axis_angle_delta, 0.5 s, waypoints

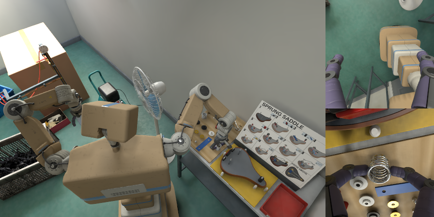R 156 -559 36, 0 0 -100, -31 95 0, 31, tips 0 -25 130, 0 23 130. L 331 238 264, 0 0 -100, 0 -100 0, 126, tips 0 75 146, 0 -74 147. Base. Camera -414 -197 1203, 63 -3 -77, -13 -99 -7

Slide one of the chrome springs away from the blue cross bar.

right position: 0.0 0.0 -0.4; rotation: -0.66 -0.61 0.44 0.2; gripper: 1.6; thumb: 0.0 0.2 -0.1; index: 0.0 -0.3 -0.1
left position: 0.0 0.0 0.0
base: 0.0 0.0 0.0
